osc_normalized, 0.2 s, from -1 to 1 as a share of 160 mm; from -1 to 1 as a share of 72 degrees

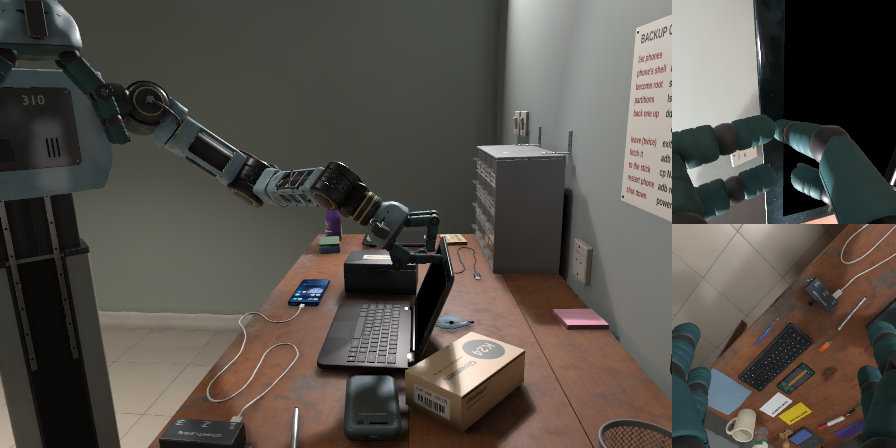R 551 18 409, 0 0 -100, 0 100 0, 112, tips 19 -66 131, 19 66 131, -19 66 131, -19 -66 131. L 582 574 163, 57 57 -59, -42 -42 -81, 0, tips 1 -1 132, 19 -13 105, -19 -13 106, -19 13 106. Camera 1145 -33 416, -80 56 -22, 58 81 -4

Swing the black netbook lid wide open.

[0.000, 0.000, 0.000, 0.000, 0.000, 0.000, -1.00, 0.000, 0.000, 0.000, 0.000, 0.000, 0.000, 0.000, 0.000, 0.000, 0.000, 0.000, 0.000, 0.030, 0.028, -0.014, -0.013, 0.013, 0.000, 1.00, -0.001, 0.007, 0.006, 0.000, 0.000, 0.000, 0.000, 0.000, 0.000, 0.000, 0.000, 0.000]
